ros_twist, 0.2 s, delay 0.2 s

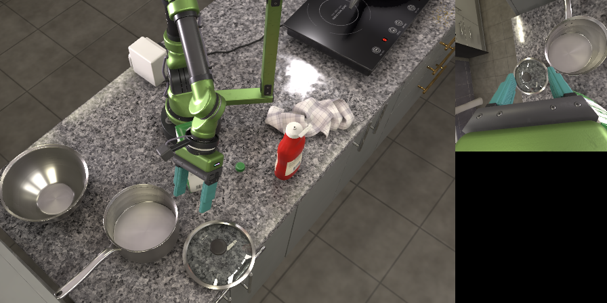R 349 5 220, 48 -21 -85, -68 -71 -20, 66. Camera 844 54 1187, -53 3 -85, 7 100 -1

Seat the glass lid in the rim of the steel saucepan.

twist: {linear: {x: 0.059, y: 0.071, z: -0.151}, angular: {x: -0.47, y: -0.14, z: 0.46}}
gripper: {position: 0.066}
